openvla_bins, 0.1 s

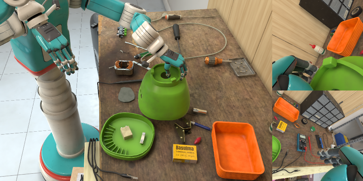R -165 -66 601, 0 70 71, 78 45 -44, 63, tips 10 -8 81, 14 69 82, 3 70 83, -8 70 80, -19 69 68. L 126 -42 820, 21 73 65, -92 -9 39, 24, tips 10 -8 82, 13 -42 83, 3 -42 83, -8 -39 80, -18 -37 72. Camera 728, -1 -70 -71

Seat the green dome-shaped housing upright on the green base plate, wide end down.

128 128 128 128 128 128 255 128 128 128 128 128 128 128 128 128 128 128 128 128 128 128 116 137 120 128 130 132 38 128 128 128 128 128 128 128 128 128 128 128 128 128 128 128
